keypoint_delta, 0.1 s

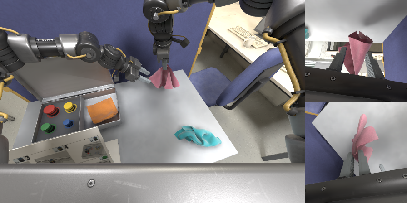R 61 371 460, 14 98 11, -12 13 -99, 12. L -26 428 440, 72 68 15, -10 -12 99, 45. Base. Head 0 56. Camera 593, 0 83 56, 100 0 0

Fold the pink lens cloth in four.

R506498503499503488493501499 L500496484490503513501502504 B500500500
